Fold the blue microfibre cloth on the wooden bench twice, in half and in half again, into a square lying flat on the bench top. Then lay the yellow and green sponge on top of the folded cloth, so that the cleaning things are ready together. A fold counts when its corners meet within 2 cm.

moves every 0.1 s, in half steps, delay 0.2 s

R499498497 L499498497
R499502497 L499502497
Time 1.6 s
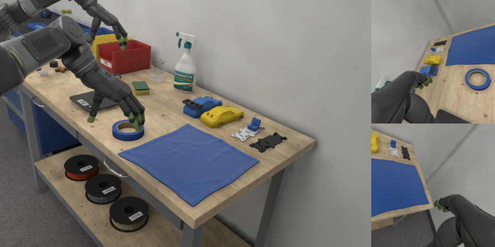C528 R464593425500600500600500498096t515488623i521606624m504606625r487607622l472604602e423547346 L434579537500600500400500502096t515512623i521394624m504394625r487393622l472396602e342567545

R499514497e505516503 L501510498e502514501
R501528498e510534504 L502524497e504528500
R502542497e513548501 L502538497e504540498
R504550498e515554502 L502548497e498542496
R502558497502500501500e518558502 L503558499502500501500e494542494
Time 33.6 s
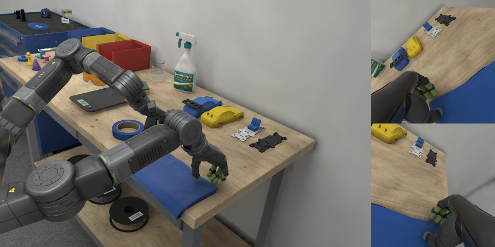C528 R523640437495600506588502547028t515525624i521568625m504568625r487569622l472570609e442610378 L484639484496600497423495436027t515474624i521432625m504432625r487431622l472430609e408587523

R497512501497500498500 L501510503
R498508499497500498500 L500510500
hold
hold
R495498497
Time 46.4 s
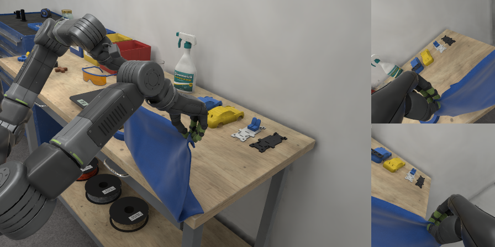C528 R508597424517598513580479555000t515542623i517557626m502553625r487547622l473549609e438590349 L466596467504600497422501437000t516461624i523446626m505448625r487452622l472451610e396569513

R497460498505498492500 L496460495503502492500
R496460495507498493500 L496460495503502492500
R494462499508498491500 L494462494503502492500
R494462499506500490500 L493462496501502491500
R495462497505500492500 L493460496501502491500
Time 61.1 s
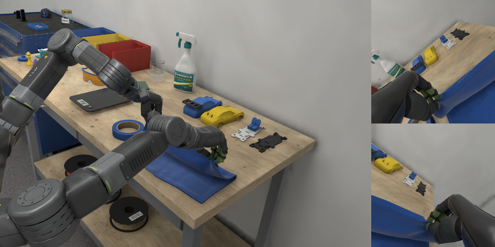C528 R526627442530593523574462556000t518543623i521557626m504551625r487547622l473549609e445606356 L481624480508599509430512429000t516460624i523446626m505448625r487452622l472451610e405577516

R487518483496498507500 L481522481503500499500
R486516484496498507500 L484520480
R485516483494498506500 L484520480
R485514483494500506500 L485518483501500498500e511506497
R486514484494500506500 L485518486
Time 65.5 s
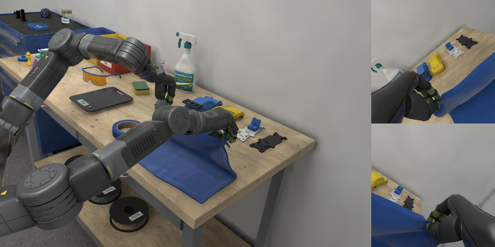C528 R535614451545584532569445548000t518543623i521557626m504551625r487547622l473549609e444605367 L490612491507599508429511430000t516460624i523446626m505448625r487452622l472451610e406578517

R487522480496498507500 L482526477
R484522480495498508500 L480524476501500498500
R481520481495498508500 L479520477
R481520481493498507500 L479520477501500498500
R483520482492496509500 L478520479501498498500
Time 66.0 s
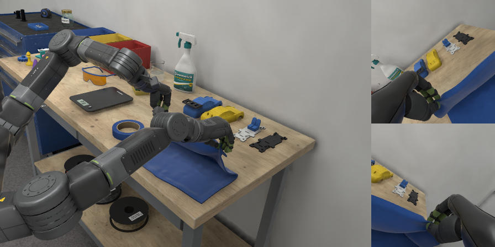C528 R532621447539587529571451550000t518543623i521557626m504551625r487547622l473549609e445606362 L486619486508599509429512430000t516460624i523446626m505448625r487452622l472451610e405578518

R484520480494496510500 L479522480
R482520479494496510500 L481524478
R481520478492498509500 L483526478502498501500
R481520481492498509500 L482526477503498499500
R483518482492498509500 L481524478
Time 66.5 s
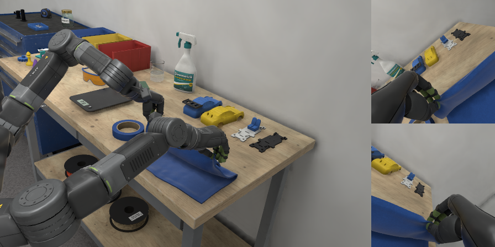C528 R528627442531592524573460555000t518543623i521557626m504551625r487547622l473549609e445607357 L482625481509599509430513430000t516460624i523446626m505448625r487452622l472451610e406578517

R483518482494496510500 L479524477501500498500
R484518480494498510500 L482524477
R486516482495498508500 L482520477501500498500
R489514484494498506500 L483516482503500499500
R490510486495498504500 L483512485
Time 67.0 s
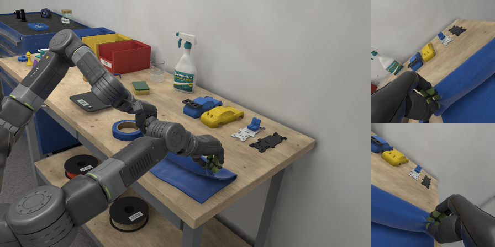C528 R524632438523595519575470559000t518543623i521557626m504551625r487547622l473549609e445607354 L477632476510599511431515429000t516460624i523446626m505448625r487452622l472451610e407578515

R489508488495500504500 L487510487501500498500
R490506489497500505500 L489506488501500498500
R491504492 L489504491
R493502493499500502500 L493502493
L496500495501500498500e507506500
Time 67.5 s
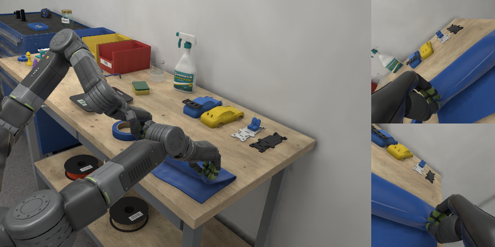C528 R522635435519597516576475560000t518543623i521557626m504551625r487547622l473549609e446608352 L474635473511599512431516429000t516460624i523446626m505448625r487452622l472451610e408577514

R497498498
R497500498
R497498498
hold
hold
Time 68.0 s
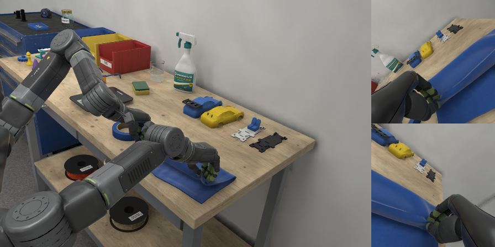C528 R521636435519597515576476560000t518543623i521557626m504551625r487547622l473549609e446608351 L474636473512599513431517429000t516460624i523446626m505448625r487452622l472451610e408577514

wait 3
R496500495499500502500 L497500498
R494504494 L495504497
R494506491498500503500 L494506494
R492508490 L494506491
R494506491498500503500 L495506490
R495504492 L495506492
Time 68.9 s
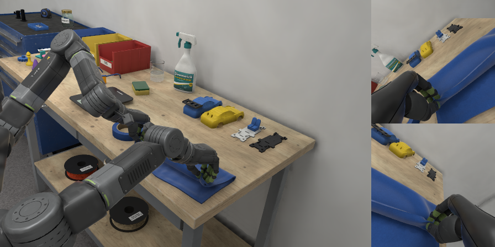C528 R520637434517598514576478561000t518543623i521557626m504551625r487547622l473549609e446608350 L473637472512599513431517430000t516460624i523446626m505448625r487452622l472451610e409577514

R496502495
hold
hold
hold
hold
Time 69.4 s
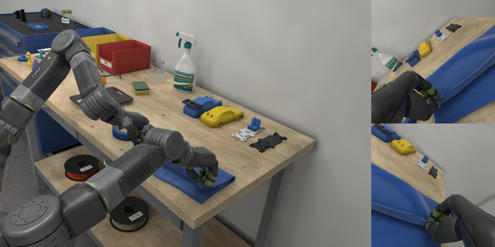C528 R520639433516598514576479561000t518543623i521557626m504551625r487547622l473549609e446608350 L473638471512599513431517429000t516460624i523446626m505448625r487452622l472451610e409577513

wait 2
Rt502528485i499478491m501492496r500501500l499501500 Lt504468484i496521491m500509496l500499500
Rt500513493i500490495m500502498r499510501l499506501 Lt502483492i498508496m499499498r499491501l499494501
Rt498488500i501509499m500512500r499524502l497520501 Lt499509500i499488500m499488500r499478501l498481501
Rt497474501i501519499m500524501r499527500l500527500 Lt499522501i499480500m500475501r500472500l499473500
Rt496471502i500520500m501521501r501519499l501521499 Lt500526501i498477499m500477500l501478499
Rt498481501i500517499m501521499r502509498l501511499 Lt500518501i499485499r501489499
Rt500494500i500506499m500508499r501504499l501506499 Lt500506499i499494499m500496499l501495499
Ri500499500m500502500 Lt500501500
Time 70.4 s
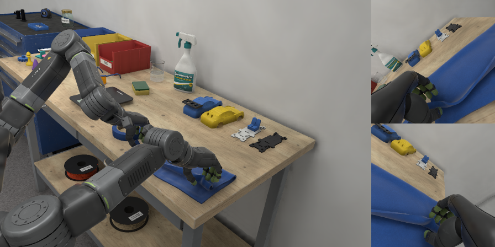C528 R520639433516598513576479561041t515519624i521576626m504573625r487575622l472576610e446608350 L473638471512599513431517430042t515481625i521425626m504424625r487424622l471424610e409577513

Rr500501500
hold
Rm500499500
hold
hold
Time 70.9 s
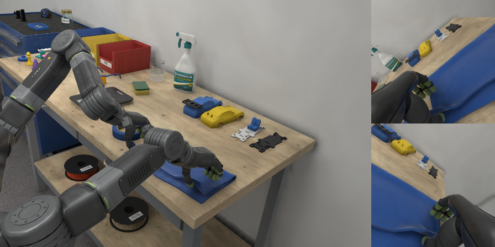C528 R520639433516598513576479561047t515516624i521577625m504578625r487578621l472580609e446608350 L473638471512599513431517430047t515484625i521422625m504422625r487422622l472421609e409577513

hold
R494494494 L494496494
R490490489499500502500 L490492489
R487486483 L486488484499500502500
R484484480499500502500 L486488482
R482484479497500501500 L484488480499500502500
R478484482 L482486479499500502500
R479486480499500502500 L481484481
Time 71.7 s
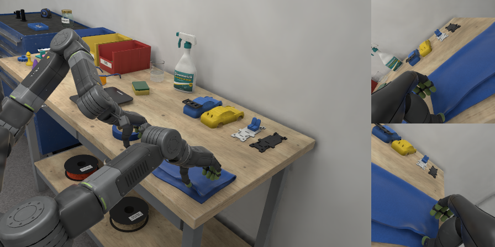C528 R517636430515598513577480561047t515516624i521577625m504578625r487578621l472580609e445606346 L471637469511599512431516429047t515484625i521422625m504422625r487422622l472421609e409576512

R482488477498500503500 L481484481499500502500
R486490482 L485488483499500502500
R490492486 L490490486
R493496493 L494494491497500501500
hold
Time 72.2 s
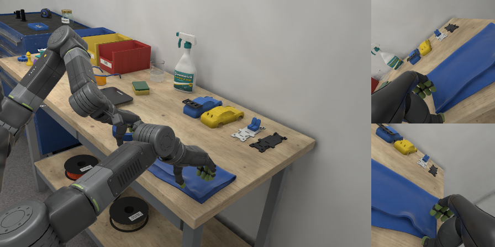C528 R513634426513598511577483562047t515516624i521577625m504578625r487578621l472580609e444604341 L467634464509599511431514429047t515484625i521422625m504422625r487422622l472421609e408573509

hold
hold
hold
R498494496t500497500i500503500m500503500r500503500l500503500 L497496501500502500500t500498499i500501500m500501500r500501500l501501500
R495494492t500491500i500509500m500509500r500509500l500509500 L499494502500504500500t500495499i500502500
R496490488t500486500i500514500m500514500r500514500l500513498 L499490502499508502500t500499500i500501500
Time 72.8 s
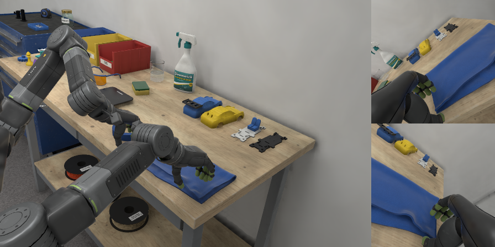C528 R513634425513599511577483562047t515516624i521577625m504578625r487578621l472580609e443604341 L466633464509599510431513429047t515484625i521422625m504422625r487422622l472421609e408573510

R493490484t500486500i500513500m500513500r500513500l500512497 L497488501499510502500t500497500i500501500
R493486477 L499484502499514502500t500502500
R490484470l500503499 L501482503498520503500t500501500
R489480465i500501500 L502480504497524505500
R485480464r500501500l500499501 L503478507497526505500e486526534
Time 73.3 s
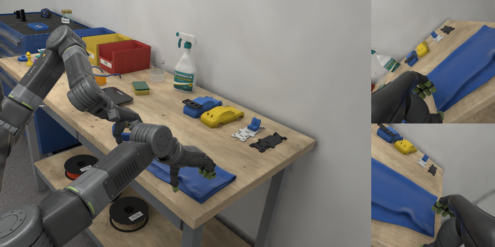C528 R512632421513599511577483562079t515500624i521593626m504593625r487594621l472596607e442603336 L466631465508599508424512436043t515482624i521424625m504423625r488423622l473421609e405575514

R486480463l500499500 L503480507498528503500
R487480461 L503482507498530503500
R489478460l500501500 L502484504498532503500
R490482463 L502486504498530503500
R492488464 L504492505498530503500
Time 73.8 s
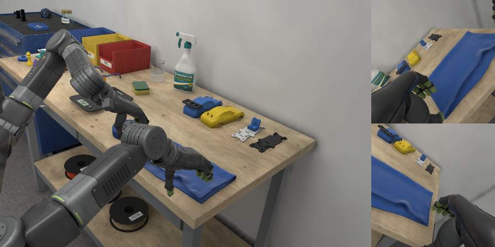C528 R509627412514598511577483562080t515499624i521594626m504594625r487595621l473592608e440602328 L468627466506600504411507455044t515482624i521424625m504423625r487423622l473421609e401581522

R494490465 L505496508499530502500
R495490466 L505498508499530502500
R495488466 L505498508499530502500
R495488466 L505498508499530502500
R494490468 L506500506499530502500
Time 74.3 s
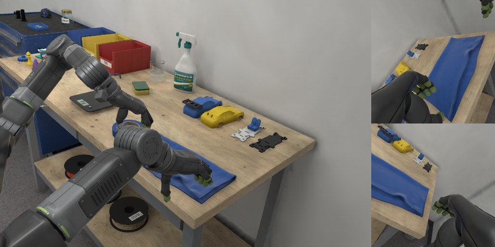C528 R507625404513598511577483562080t515499624i521594626m504594625r487595621l472596607e437602322 L469626468504600502402504481044t515482624i521424625m504423625r487423622l473421609e398588529

R493492470 L507500507499530502500
R493494470 L507500507499530502500
R495492471500502500500 L506500509500530500500
R495492471 L509500508500530500500
R494492472 L511502509499530502500
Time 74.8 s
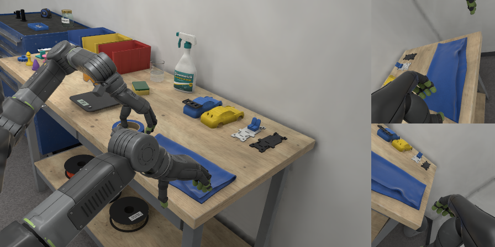C528 R506623396513598511577483561080t515499624i521594626m504594625r487595621l472596607e435603316 L471626470502600500400502507044t515482624i521424625m504423625r487423622l473421609e396594533

R493494470 L511504509499532502500
R492494471500502500500 L511504509500532500500e507526511
R491492473 L511504509500530500500
R493492474 L512506510500530500500
R494496472 L513510513500530500500
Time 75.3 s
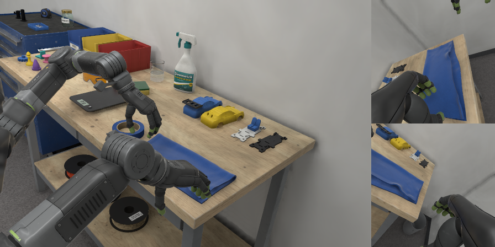C528 R505622390514598511578483560080t515499624i521594626m504594625r487595621l472596607e432603312 L474628473501600500406501534044t515482624i521424625m504423625r487423622l473421609e397599536

R495496473500502500500 L516512512500530500500
R496496476 L514510511500528500500
R498494480 L511510509501526498500
R498494485 L507510507501522498500
R496496488 L507508507501518498500
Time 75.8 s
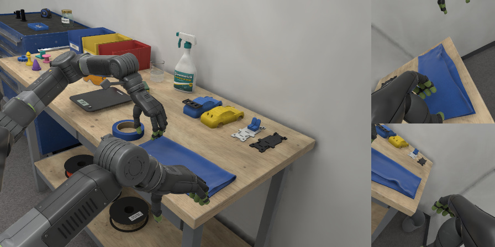C528 R504621384514598510579483559080t515499624i521594626m504594625r487595621l472596607e430604308 L478631476501600499418501557044t515482624i521424625m504423625r487423622l473421609e399603536

R495498490500502500500 L507506504500514500500
R498498492 L503504502500510500500
L500502500500506500500
hold
hold
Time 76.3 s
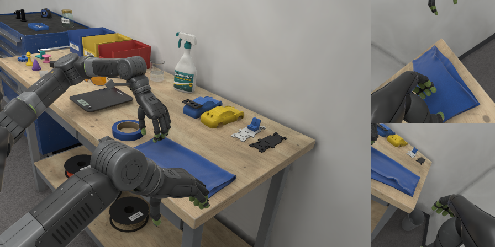C528 R504621381514598510579483559080t515499624i521594626m504594625r487595621l472596607e429604307 L480633477501600499426501567044t515482624i521424625m504423625r487423622l473421609e400604536

L498496499
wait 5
R498498499
hold
hold
R493498507499500502500
R488498519497498505500
R483500539495498508500
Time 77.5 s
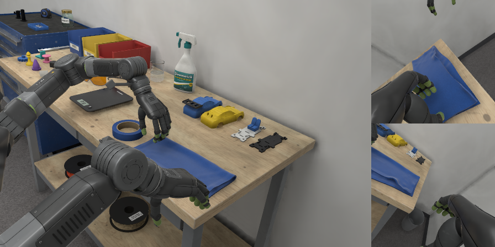C528 R504621382514599510579483559080t515499624i521594626m504594625r487595621l472596607e429604307 L481633477501600499426501568044t515482624i521424625m504423625r487423622l473421609e400604536

R480500554491496511500
R476500568487496513500
R474500576486496515500e524468571
R475504577488496516500 Le503504499
R476502572490496512500e520478574
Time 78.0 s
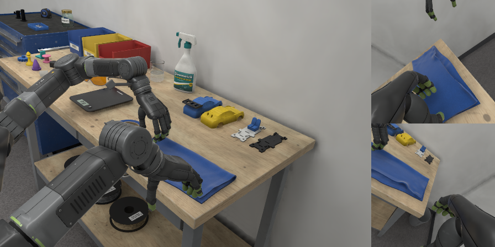C528 R499621396503600502578497562080t515499624i521594626m504594625r487595621l472596607e434599320 L481633477501600499426501567044t515482624i521424625m504423625r487423622l473421609e400604536

R482514567490496512500
R483494565492496509500
R480506558492498509500
R485508554493498507500
R491510551497498505500
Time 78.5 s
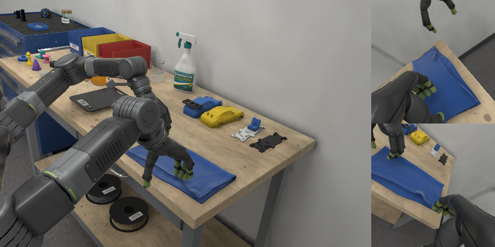C528 R494623413492599493576510564080t515499624i521594626m504594625r487595621l472596607e439594337 L481633477501600499426501568044t515482624i521424625m504423625r487423622l473421609e400604536

R494514551498498503500
R497518550
R497524550
R501532543
R504538535
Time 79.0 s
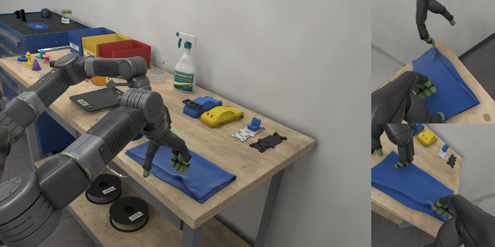C528 R493627427489599491575514565080t515499624i521594626m504594625r487595621l472596607e441595350 L481633477501600499426501568044t515482624i521424625m504423625r487423622l473421609e400604536

R507532523
R504520512
R502506504
hold
hold
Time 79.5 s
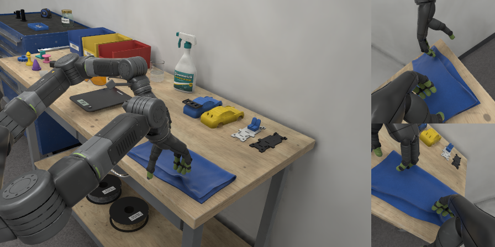C528 R495634432489599491575514565080t515499624i521594626m504594625r487595621l472596607e442599354 L481633477501600499426501568044t515482624i521424625m504423625r487423622l473421609e400604536

hold
R498502496
R499504494
R501506494
R501506494
R501508494
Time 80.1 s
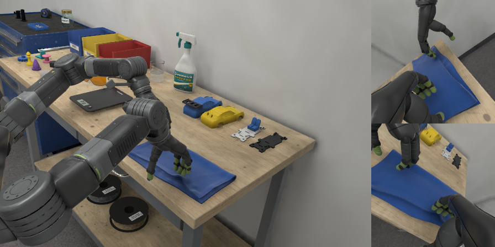C528 R495635432489599491575514565080t515499624i521594626m504594625r487595621l472596607e443599354 L481633477501600499426501568044t515482624i521424625m504423625r487423622l473421609e400604536

R501510494
R503510492
R503510492
R501510494
R500510496
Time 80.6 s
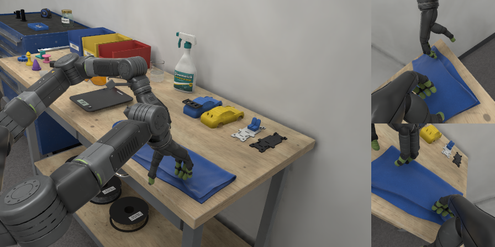C528 R496638431489599491575514565080t515499624i521594626m504594625r487595621l472596607e443601353 L481633477501600499426501568044t515482624i521424625m504423625r487423622l473421609e400604536

R502506497
R502502497
R499500497
hold
hold
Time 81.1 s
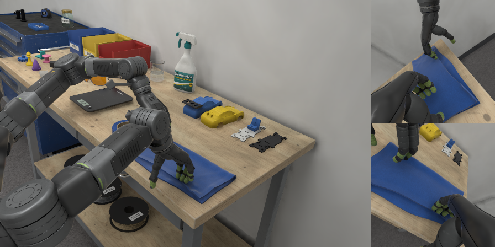C528 R497640430489599491575514565080t515499624i521594626m504594625r487595621l472596607e444602352 L481633477501600499426501568044t515482624i521424625m504423625r487423622l473421609e400604536

R497494498 L498498499t500499500i500501500m500501500r500501500l500501500
R496486495 L498500499t500496500i500502500
R493472489501500498500 L498502499t500499500i500501500
R492460483502500497500 L497506498t500497500i500501500
R491454480505500496500 L497506498t500502500i500499500
R493454477505500496500 L496508500
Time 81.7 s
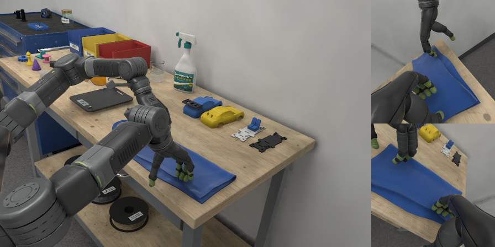C528 R496636429490599492575513565080t515499624i521594626m504594625r487595621l472596607e443600350 L481634478501600499426501568041t515480624i521425625m504424625r488424622l473422609e400604537

R496462472505500496500e492482476 L497508498t500502500
R500470467503502495500 L498508499e503512502
R501474461504502493500 L498506496
R504482455506502494500 L498508499
R508476450507502493500 L499502497
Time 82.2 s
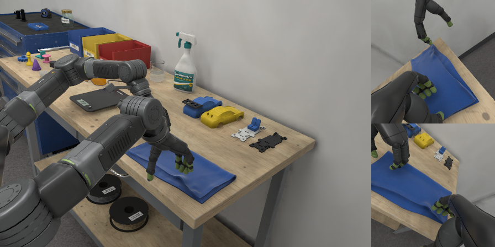C528 R496628422495600495576507565080t515499624i521594626m504594625r487595621l472596607e441597343 L480637478501600499426501567042t515482624i521425625m504424625r488424622l473422609e400606537

R505480447506502494500 L498504499
R506482442506502494500e487500449 L497508498
R506484438507502493500 L498508499
R508488434505502492500 L498506499
R509488433507504493500 L499500497
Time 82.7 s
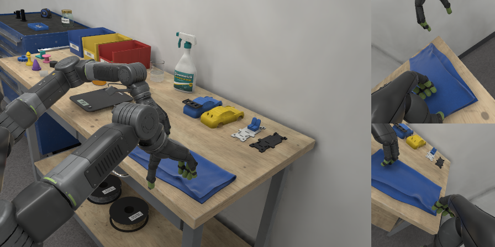C528 R498624409501600501577499563080t515499624i521594626m504594625r487595621l472596607e438597329 L480639478501600499426501568042t515482624i521425625m504424625r488424622l473422609e400608538

R511488429507504493500 L497502498
R516488422508504491500 L497504498
R514492429507504493500 L498502499
R514496440506504494500 L498502499
R509496459503502495500
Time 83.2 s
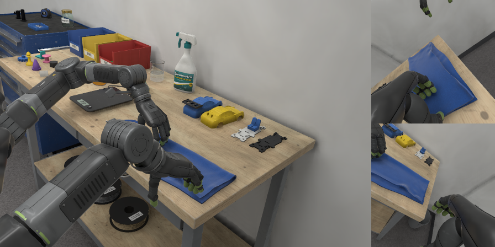C528 R502621391508599507579489560080t515499624i521594626m504594625r487595621l472596607e433601315 L480640478501600499426501568042t515482624i521425625m504424625r488424622l473422609e400608538

R506496471
R501498484501500498500
hold
hold
hold
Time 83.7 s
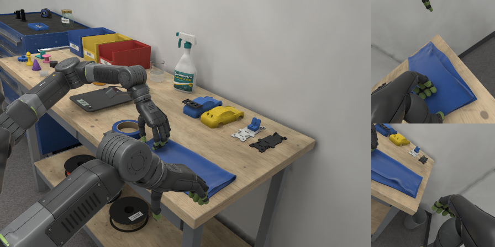C528 R503621385511599509579486559080t515499624i521594626m504594625r487595621l472596607e431603310 L480641478501600499426501567042t515482624i521425625m504424625r488424622l473422609e400608538

L498500499
L498502499
L498504499
L497504498
L497504498
L498506499
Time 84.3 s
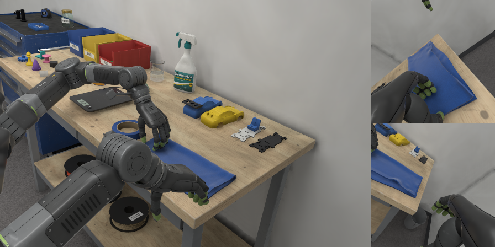C528 R503621385511599509579486559080t515499624i521594626m504594625r487595621l472596607e431603310 L480642478501600499426501568042t515482624i521425625m504424625r488424622l473422609e400609538

L499506497
L498506499
Lm500500501
L498504499
Li501500501
hold
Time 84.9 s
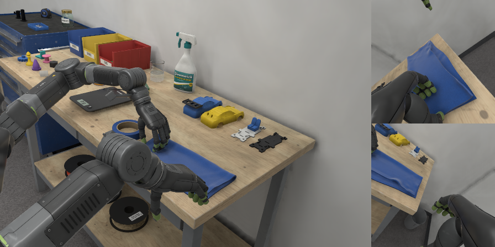C528 R503621385511599509579486559080t515499624i521594626m504594625r487595621l472596607e431603310 L481642478502600499426502567042t515482624i521425625m504425625r488424622l473422609e399609538

Lt500500501
Lt500498500i500503500m500503500r500504500l500502500
Lt500495500i500506500m500505500r500506500l500504500
Lt500495500i500506500r500506499l500504500
Lt500495500i500507500m500505500r500506499l500505500
Lt500496500i500507499m500505500r500506500l500505500
L496506500t500495500i500508499m500505500l500505500
Li500507499m500505500r500505500l500505500
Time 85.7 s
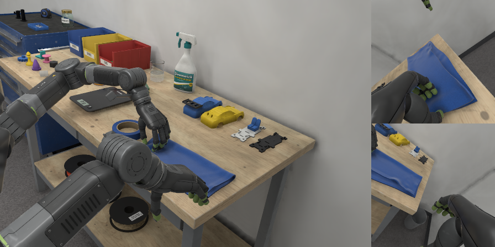C528 R503621385511599509579486559080t515499624i521594626m504594625r487595621l472596607e431603310 L481642478502600499426502567032t515477624i521431626m504430625r488432621l473428609e400609538

Lt500495500m500505500r500506500l500505500
Lt500495500i500505500m500504500l500505500
L497504501t500495500i500505500m500504500r500505500l500505500
Lt500494500i500505500m500504500r500506500l500505500
Lt500494500i500506500m500504501r500506500l500505500
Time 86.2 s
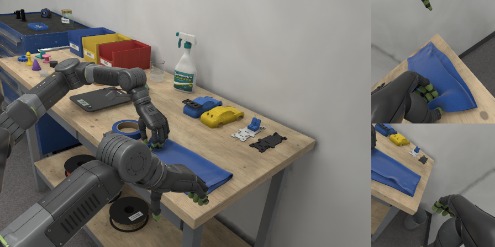C528 R503621385511599509579486559080t515499624i521594626m504594625r487595621l472596607e431603310 L481642478502600499426502567019t515472625i521439625m504438625r488440622l472436609e399609538

L497506501t500493500i500506500m500504501r500506500l500505500
Lt500493499i500506499m500505500r500506500l500506500
Lt500491499i500508499m500506499r500506499l500506500
Lt500496499m500506500r500506499l500506500
Li500502499m500506500l501506500
